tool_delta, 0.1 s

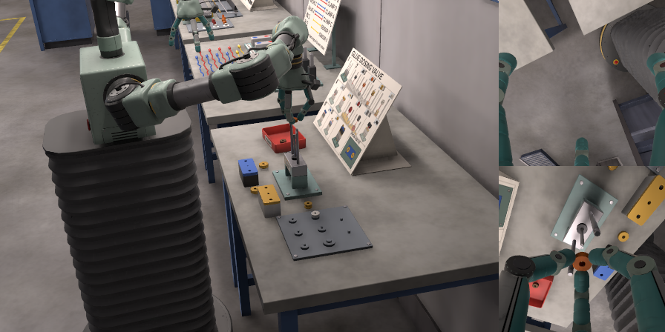R 77 648 1556, 0 100 -1, -99 0 -17, 19, tips 0 -17 145, 15 8 145, -15 9 145. L -233 540 2027, 0 100 0, 25 0 -97, 142, tips 0 82 147, 71 -41 147, -71 -41 147. Base. Camera 864, -3 45 89, 100 7 0

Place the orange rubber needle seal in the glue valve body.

R499501521500499500486t500502500i497498499m503500499 L500501500500500500500 B500500500
